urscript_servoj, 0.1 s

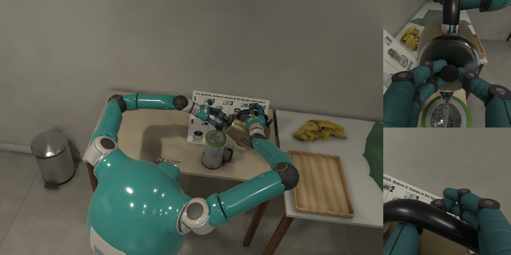R joints 118 64 -118 102 -32 -28 -147, 660 -104 392, 84 54 -7, 51 -73 45, 0, tips 0 3 141, 12 3 144, -12 5 144. L joints 75 54 -55 103 -103 31 -83, 564 -16 315, 48 -79 -37, -86 -51 -2, 7, tips 0 19 145, 12 -8 146, -12 -2 146. Torso joints 486. Base. Camera -516 -492 1469, 59 36 -72, 58 -81 7
servoj([2.0557, 1.1146, -2.0560, 1.7751, -0.5615, -0.4839, -2.5642]) # right
rq_move(255) # right
set_thumb([0.000, 0.003, 0.141]) # right
set_index([0.012, 0.003, 0.144]) # right
set_middle([-0.012, 0.005, 0.144]) # right
servoj([1.3107, 0.9378, -0.9602, 1.8031, -1.7913, 0.5473, -1.4449]) # left
rq_move(242) # left
set_thumb([0.000, 0.019, 0.145]) # left
set_index([0.012, -0.008, 0.146]) # left
set_middle([-0.012, -0.002, 0.146]) # left
set_torso([0.486])
set_base([0.000, 0.000, 0.0000])

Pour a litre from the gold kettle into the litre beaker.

servoj([2.0972, 1.1086, -2.0763, 1.7800, -0.5100, -0.4626, -2.5727]) # right
set_thumb([0.000, 0.022, 0.128]) # right
set_index([0.012, -0.014, 0.135]) # right
set_middle([-0.012, -0.010, 0.136]) # right
servoj([1.2903, 0.9385, -0.9613, 1.8087, -1.8012, 0.5280, -1.4448]) # left
rq_move(255) # left
set_thumb([0.000, 0.009, 0.141]) # left
set_index([0.012, -0.002, 0.144]) # left
set_middle([-0.012, 0.002, 0.144]) # left
set_torso([0.487])
